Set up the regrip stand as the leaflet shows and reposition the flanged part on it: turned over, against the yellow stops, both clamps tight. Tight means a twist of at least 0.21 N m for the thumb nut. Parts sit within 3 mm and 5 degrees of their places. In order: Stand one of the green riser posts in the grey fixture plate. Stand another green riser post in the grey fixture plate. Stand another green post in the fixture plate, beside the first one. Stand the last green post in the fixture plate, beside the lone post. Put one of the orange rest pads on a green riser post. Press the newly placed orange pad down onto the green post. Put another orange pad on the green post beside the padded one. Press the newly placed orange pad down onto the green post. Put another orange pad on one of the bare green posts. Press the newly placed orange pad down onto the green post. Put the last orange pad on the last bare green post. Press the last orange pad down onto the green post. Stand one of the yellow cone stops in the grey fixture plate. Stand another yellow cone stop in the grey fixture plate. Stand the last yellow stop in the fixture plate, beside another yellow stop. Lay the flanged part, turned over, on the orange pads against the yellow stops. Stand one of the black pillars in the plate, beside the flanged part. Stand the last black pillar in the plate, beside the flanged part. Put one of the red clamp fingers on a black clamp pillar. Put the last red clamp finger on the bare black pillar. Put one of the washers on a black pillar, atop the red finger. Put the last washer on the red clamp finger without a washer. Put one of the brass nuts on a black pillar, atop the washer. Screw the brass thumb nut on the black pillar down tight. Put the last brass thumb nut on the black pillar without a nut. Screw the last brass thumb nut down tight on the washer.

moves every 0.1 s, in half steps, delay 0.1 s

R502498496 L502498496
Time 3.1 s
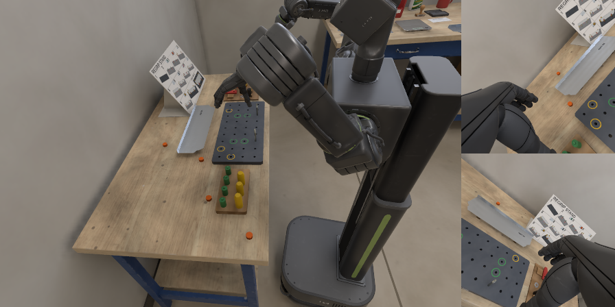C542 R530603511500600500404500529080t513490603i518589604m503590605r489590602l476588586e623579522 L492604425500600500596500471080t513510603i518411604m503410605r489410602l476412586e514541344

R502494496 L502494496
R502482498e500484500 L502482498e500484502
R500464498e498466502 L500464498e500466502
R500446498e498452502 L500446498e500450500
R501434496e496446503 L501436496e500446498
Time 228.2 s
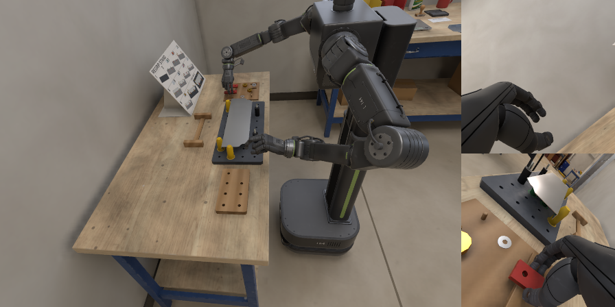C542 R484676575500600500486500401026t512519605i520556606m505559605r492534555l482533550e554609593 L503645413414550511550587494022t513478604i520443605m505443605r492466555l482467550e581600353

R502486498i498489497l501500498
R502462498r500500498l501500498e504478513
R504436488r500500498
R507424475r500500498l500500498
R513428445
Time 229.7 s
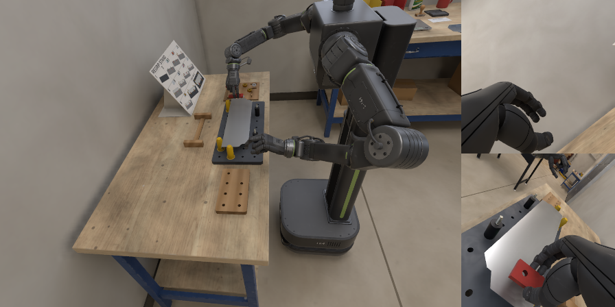C542 R493658529500600501486501401023t512521604i520556605m505557604r491534548l482534544e553604595 L502645413414550511550587494022t513478604i520443605m505443605r492466555l482467550e581600353

R528484358e438514450
R530484359
R530482359r500501499
R530482359498498500500
R530484359
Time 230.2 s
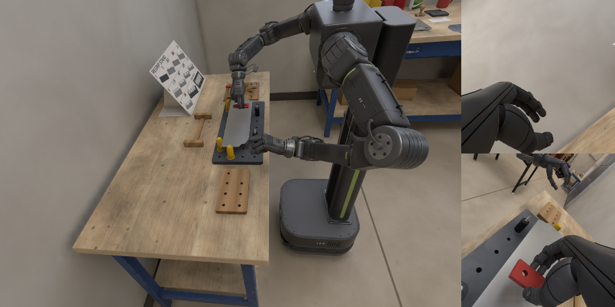C542 R498655499500600501486501401023t512521604i520556605m505557604r492535547l482535543e541608584 L502645413414550511550587494022t513478604i520443605m505443605r492466555l482467550e581600353

R530484361
R530484361
R526498376
R522526406
R516538442
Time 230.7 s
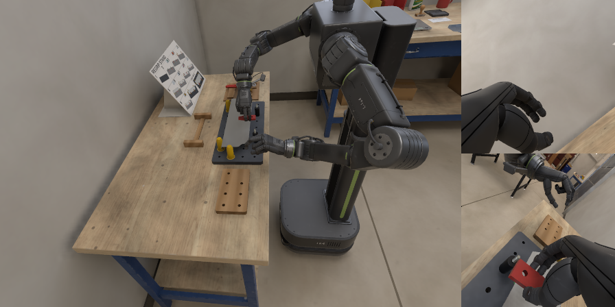C542 R504652471500600500487500401023t512521604i520556605m505557604r492536547l482535543e528612564 L502645413414550511550587494022t513478604i520443605m505443605r492466555l482467550e581600353

R510530473
hold
R502504500500500502500
hold
hold
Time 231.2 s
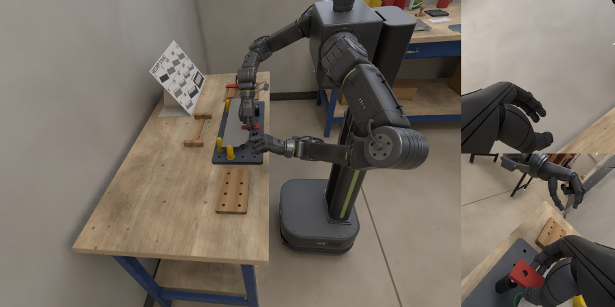C542 R506657463500600500487500401023t512521604i520556605m505557604r492536547l482535543e527616558 L502645413414550511550587494022t513478604i520443605m505443605r492466555l482467550e581600353

R502502500500504500500
R500504500500506500500
R502504502
R502502502
hold
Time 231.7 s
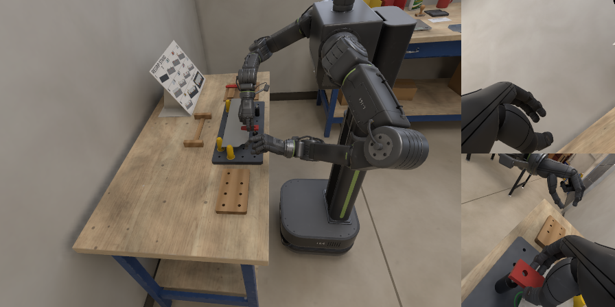C542 R505658463500600500485500401023t512521604i520556605m505557604r492536547l482535543e527616558 L502645413414550511550587494022t513478604i520443605m505443605r492466555l482467550e581600353

hold
hold
hold
hold
R503498504
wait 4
R502498500
R500500500
hold
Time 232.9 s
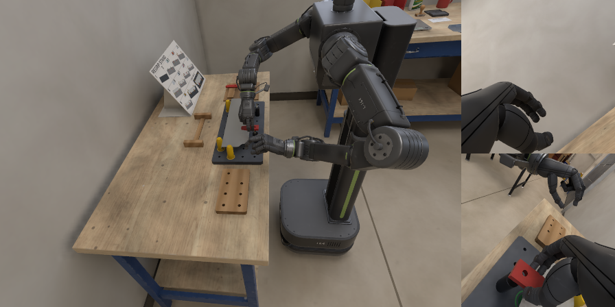C542 R506658463500600500485500401023t512521604i520556605m505557604r492536547l482535543e527616558 L502645413414550511550587494022t513478604i520443605m505443605r492466555l482467550e581600353

R502502500
R502502500
R502504500
R502508502
R502512502
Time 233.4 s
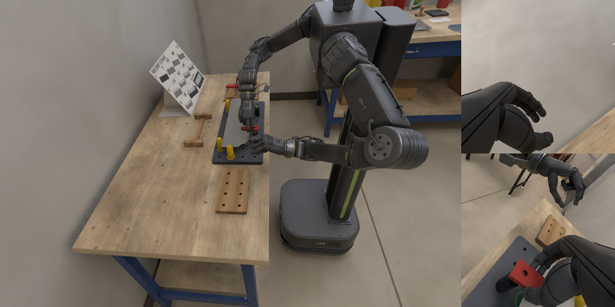C542 R505659463500600500485500401023t512521604i520556605m505557604r492536547l482535543e527617558 L502645413414550511550587494022t513478604i520443605m505443605r492466555l482467550e581600353

R504520502
R502526502
R502526500
R502522500e502504498
hold
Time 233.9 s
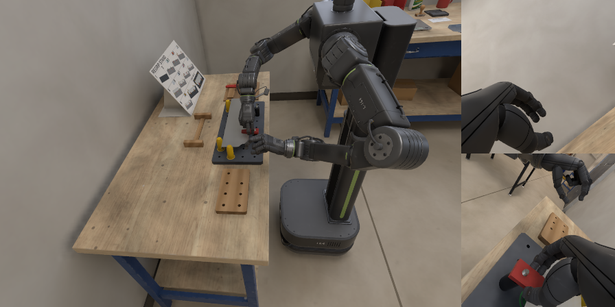C542 R505663463500600500485500401023t513521604i520556606m505557604r492536547l482535543e528619557 L502645413414550511550587494022t513478604i520443605m505443605r492466555l482467550e581600353

hold
Rt503518495i498489496m500495499
hold
hold
R502504502t502509498i500494499m500497499
Rt499500500i500500501m500500499
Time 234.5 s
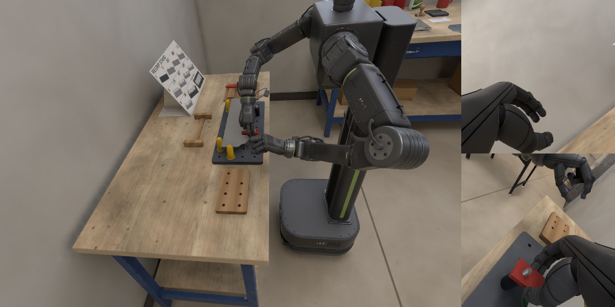C542 R505665463500600500485500401023t512521604i519556605m506557605r492536547l482535543e528618557 L503645413414550511550587494022t513478604i520443605m505443605r492466555l482467550e581600353

Rt500499500i500501500m500501500
Rt500499500i500501500m500502500
Rt500499500i500502500m500503501
Rt500498500i500503500m500504501
Rt500492500i500509500m500510501r500500502l500500502
Rt500494500m500512501r500499503l500499503
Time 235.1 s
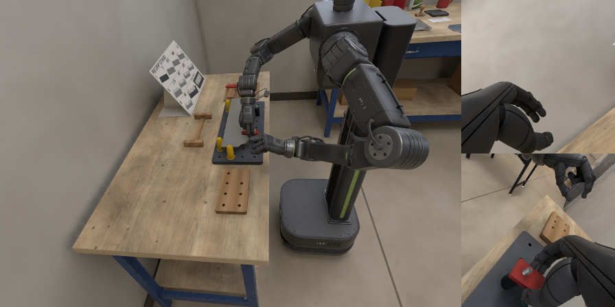C542 R505665463500600500485500401028t512518605i520559606m506558604r492536547l482535543e528619557 L502645413414550511550587494022t513478604i520443605m505443605r492466555l482467550e581600353

Rm500513501r500498506
Rm499511501l501499504
Rr500500503l500500503
Rr500500503
Rm500504502r500500502l500500501
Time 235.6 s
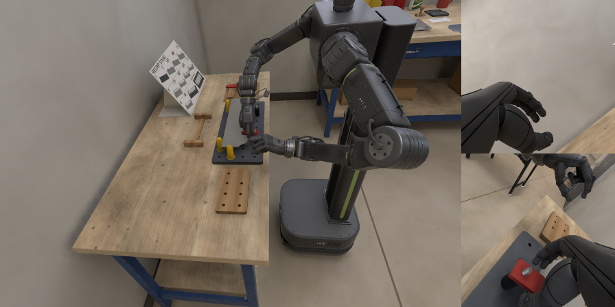C542 R505665463500600500485500401044t512512605i520567606m505570604r492534553l482534548e528619557 L503645413414550511550587494022t513478604i520443605m505443605r492466555l482467550e581600353

Rm500503502
Rm501502502r500500501l501499502
Rl500500501
Rm501501501l500500501
hold
R504498502m501501501
R504470502m501500501
R503440508
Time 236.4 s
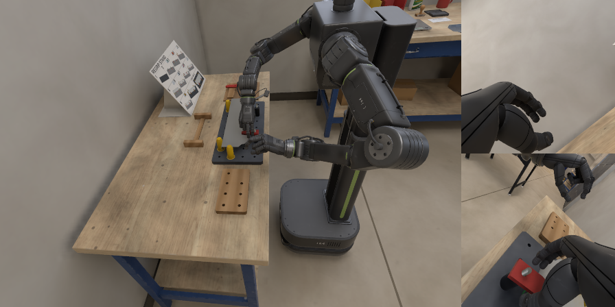C542 R505665463500600500485500401044t512512605i520567606m505571606r492534555l482533550e528619557 L502645413414550511550587494022t513478604i520443605m505443605r492466555l482467550e581600353

R497430540m500497500
R490444575m499496499
R486470609
R483492627
R482506637
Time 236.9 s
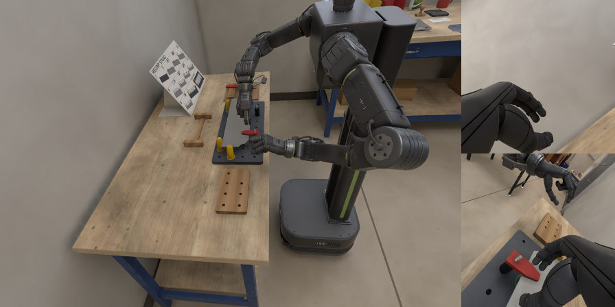C542 R504654475499600500485500401042t512512605i520567606m505567605r492534556l482533550e529613566 L502645413414550511550587494022t513478604i520443605m505443605r492466555l482467550e581600353

R482512639500498500500
R484514639
R482514639
R482514639e564470569
R482514639
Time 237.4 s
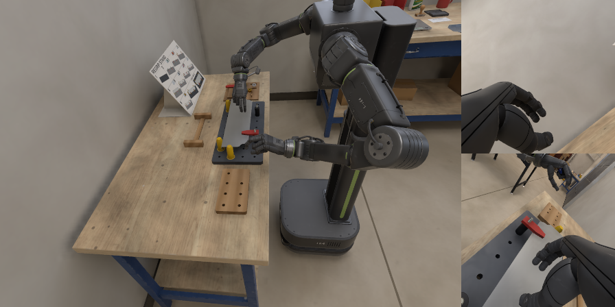C542 R499657503499600500486500401042t512512605i520567606m505567605r492534556l482533550e542609585 L502645413414550511550587494022t513478604i520443605m505443605r492466555l482467550e581599353

R482514639502498500500
R482514639
R482514637
R482512637
R482512637
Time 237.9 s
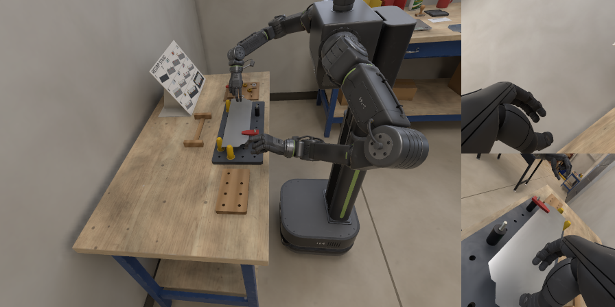C542 R496660528499600500486500401042t512512605i520567606m505567605r492534556l482533550e555604596 L502645413414550511550587494022t513478604i520443605m505443605r492466555l482467550e581600353

R482514637500498498500
R482514637
R482514637e511490507
R482514637e503490504
R482512637
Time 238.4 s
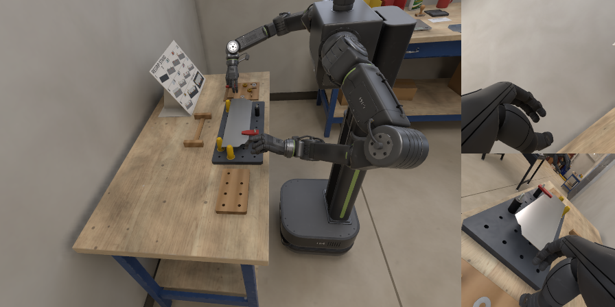C542 R491663559500600499487499401042t512512605i520567606m505567605r492534556l482533550e561602599 L502645413414550511550587494022t513478604i520443605m505443605r492466555l482467550e581600353

R482512637502498502500
R483512633e471498488
R484512621e460492485
R487510603e452488482
R491504569
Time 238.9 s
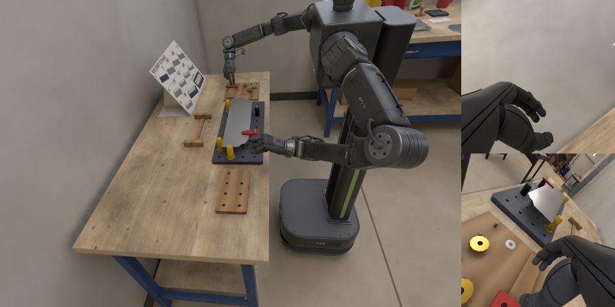C542 R488666584499600499488499401042t512512605i520567606m505567605r492534556l482533550e557601598 L503645413414550511550587494022t513478604i520443605m505443605r492466555l482467550e581599353

hold
hold
hold
hold
hold
hold
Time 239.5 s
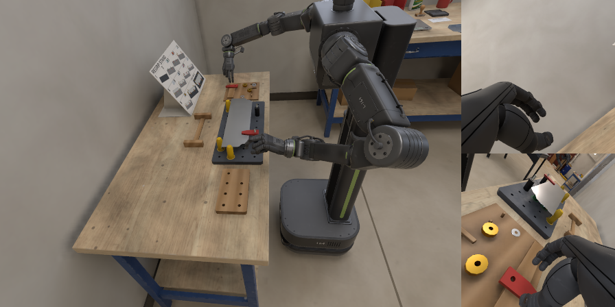C542 R486666593499600500488500401042t512512605i520567606m505567605r492534556l482533550e553600596 L503645413414550511550587494022t513478604i520443605m505443605r492466555l482467550e581600353

R502500498
R502500496
hold
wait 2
R502522500
R500544500
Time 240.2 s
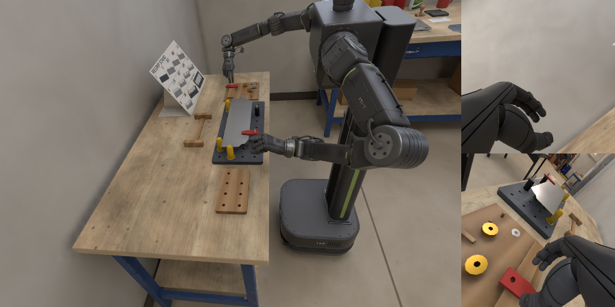C542 R486667593499600500488500401042t512512605i520567606m505567605r492534556l482533550e553600596 L503645413414550511550587494022t513478604i520443605m505443605r492466555l482467550e581600353

R500556500
R500550500
R502534498
R502516498
hold
